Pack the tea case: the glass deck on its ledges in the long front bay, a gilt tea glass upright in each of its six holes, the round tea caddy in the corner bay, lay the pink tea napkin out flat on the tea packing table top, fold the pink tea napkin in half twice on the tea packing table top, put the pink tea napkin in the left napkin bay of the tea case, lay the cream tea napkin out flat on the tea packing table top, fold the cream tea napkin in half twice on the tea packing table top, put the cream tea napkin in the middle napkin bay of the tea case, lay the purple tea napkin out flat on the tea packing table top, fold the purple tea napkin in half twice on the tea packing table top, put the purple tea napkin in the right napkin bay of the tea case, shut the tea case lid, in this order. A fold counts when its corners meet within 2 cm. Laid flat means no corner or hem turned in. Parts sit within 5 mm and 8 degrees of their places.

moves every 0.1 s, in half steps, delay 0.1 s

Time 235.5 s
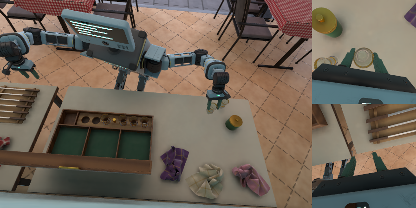C560 R328711412499600501400499506050e315690479 L608724375505591458401500488052e595708467

L492408497e505472461
L475426494500504500500
L455450492500508500500e500474480
L429472488500512500500e498472496
L411490488500514500500e499486492
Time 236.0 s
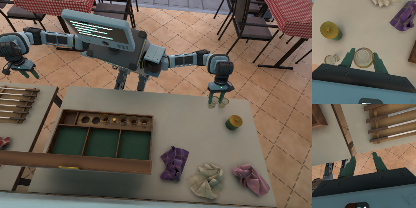C560 R328711412499600500400499506050e315690479 L599707373502591458400500494052e596701460

L404496484500516500500
L404496482498516500500
L402498482500516500500
L400498484500516500500
L400500484500516500500e499502446
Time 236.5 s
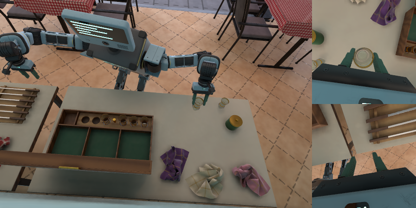C560 R328711412499600500400499506050e315690479 L572706368497591458400500508052e596700451

L400502484500518502500e499510438
L400502482500518502500
L400502484500516500500
L400500486500516500500
L400498486500516502500
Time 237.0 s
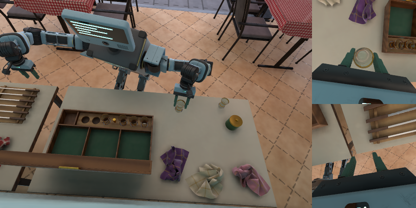C560 R328711412499600500400499506050e315690479 L544706364490591459403500524052e594702430

L398500483500516502500
L400500480500516500500e446530382
Re500498504 L400498480500516500500e441520391
L400498482500516500500e440502407
L400500486500516500500e446488426
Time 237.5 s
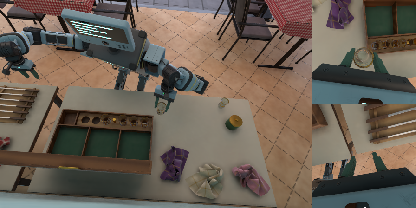C560 R328711412499600501400499506050e315690480 L516706358484591461408500538052e580707400

L401500490500518502500e451478442
L403500494498518502500e452474450
Re500498502 L403500498498518500500e448470454
L402500500500520500500e440476453
L402498502500518500500e434478453
